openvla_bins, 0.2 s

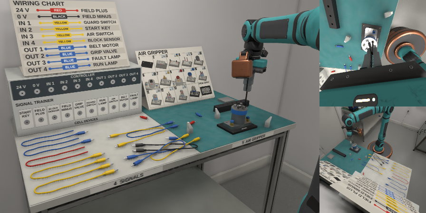R 356 -75 1106, -2 94 35, 79 23 -56, 4. Base. Camera 485, 2 -94 -35

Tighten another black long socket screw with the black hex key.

128 128 128 127 163 141 1 128 128 128
